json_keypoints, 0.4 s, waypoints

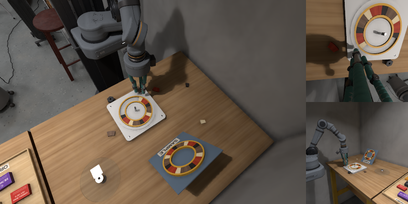R 434 27 55, 8 -4 -100, 68 -73 8, 26. Base. Camera 785 -159 681, -37 28 -89, 57 82 2
{"arm": {"points": [424.4, 32.1, 174.2, 417.8, 44.3, 52.8, 449.3, 10.6, 56.5]}, "base": [0.0, 0.0, 0.000]}

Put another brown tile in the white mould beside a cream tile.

{"arm": {"points": [434.4, 9.0, 174.1, 425.4, 9.9, 52.7, 465.3, -1.9, 56.8]}, "base": [0.0, -0.2, 0.000]}
